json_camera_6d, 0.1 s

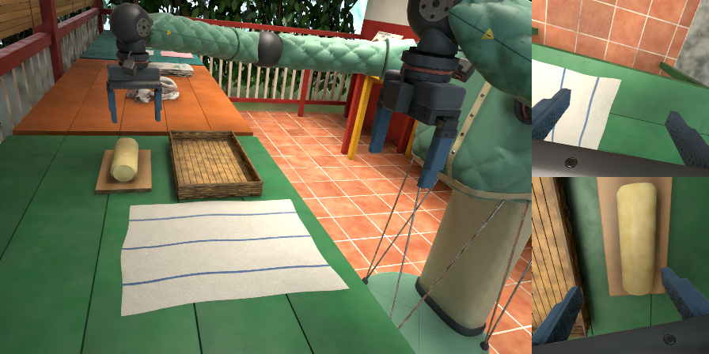R -317 -148 883, -10 89 44, -90 11 -43, 90. L 198 -24 534, -11 89 44, 31 45 -84, 110. Camera 1226, 11 -89 -44
{"right": {"position": [-0.317, -0.148, 0.883], "rotation": [0.432, 0.441, -0.787, -0.896, 0.110, -0.430], "gripper": 0.090}, "left": {"position": [0.198, -0.024, 0.534], "rotation": [0.945, -0.045, 0.323, 0.308, 0.450, -0.838], "gripper": 0.110}}

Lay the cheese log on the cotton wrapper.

{"right": {"position": [-0.331, -0.117, 0.870], "rotation": [0.328, 0.449, -0.831, -0.938, 0.053, -0.341], "gripper": 0.090}, "left": {"position": [0.198, -0.024, 0.534], "rotation": [0.945, -0.044, 0.323, 0.308, 0.450, -0.838], "gripper": 0.110}}
